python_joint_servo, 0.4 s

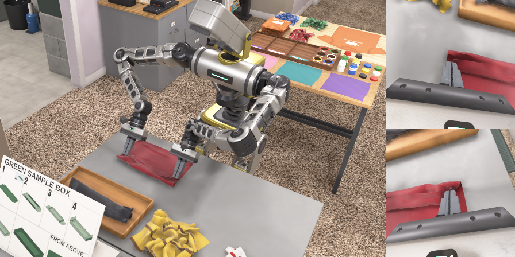R joints 46 72 -84 129 -163 56 -105, 401 -255 848, 62 6 -78, 9 -100 0, 2. L joints 78 7 -117 114 33 -90 124, 379 -2 847, 62 5 -78, 7 -100 0, 2. Torso joints 433. Base. Camera 1328 688 1952, -67 -44 -59, -58 81 5
right.servo_j([0.805, 1.251, -1.461, 2.258, -2.845, 0.976, -1.830])
right.gripper.move(0.002)
left.servo_j([1.365, 0.125, -2.036, 1.983, 0.583, -1.573, 2.158])
left.gripper.move(0.002)
torso.move(0.433)
base.move(0.000, 0.000, 0.000)

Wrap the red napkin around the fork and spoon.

right.servo_j([0.507, 1.239, -1.151, 2.251, -2.858, 0.985, -1.917])
right.gripper.move(0.005)
left.servo_j([1.356, 0.120, -2.045, 1.976, 0.569, -1.572, 2.167])
left.gripper.move(0.005)
